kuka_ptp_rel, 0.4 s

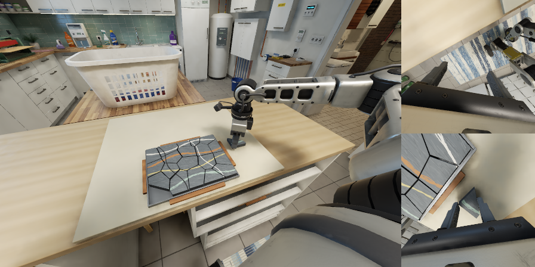R joints 105 74 -114 111 -89 80 -9, 390 -355 41, 0 0 -100, 71 -71 0, 42. L joints 133 91 -123 133 -84 97 -8, 290 340 115, 1 -1 -100, -77 -64 0, 92. Torso joints 429. Base. Head -29 40. Camera 114 -42 412, 67 -37 -64, -49 -87 0

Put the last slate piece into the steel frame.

R: PTP_REL {A1 1.05, A2 -3.86, A3 2.91, A4 5.34, A5 1.90, A6 2.55, A7 8.54}
R: GRIP(31.0)
L: PTP_REL {A1 -0.02, A2 0.00, A3 -0.02, A4 -0.07, A5 -0.02, A6 -0.03, A7 -0.07}
